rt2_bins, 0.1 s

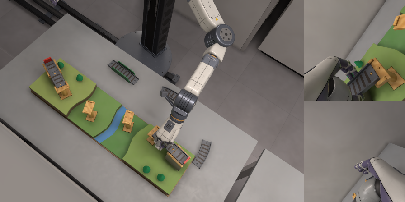R 483 -15 1172, 37 93 -4, 90 -37 -22, 96, tips 15 -12 123, 21 106 124, 4 106 125, -13 107 122, -28 104 102. L 556 658 911, 4 24 -97, -100 2 -3, 39, tips 15 -20 124, 24 -75 125, 6 -74 125, -10 -43 56, -22 -41 51. Base. Camera 889 782 2033, -34 -24 -91, -70 71 8

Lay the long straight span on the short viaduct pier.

0 128 128 128 128 128 128 0 128 128 128 128 128 128 128 128 128 128 128 128 128 128 128 128 128 128 128 128 128 146 128 133 128 128 125 128 128 125 128 128 128 128 128 128 128 128 128 128
